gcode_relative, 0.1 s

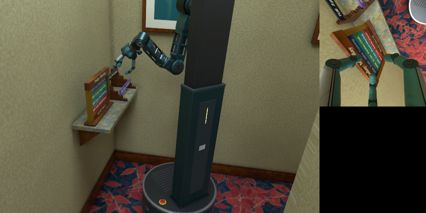R 244 330 1081, 31 36 -88, -94 23 -24, 63, tips 0 -39 152, 35 20 152, -34 20 153. Base. Camera -1116 934 1529, 76 -50 -42, -53 -85 5

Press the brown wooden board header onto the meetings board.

M2
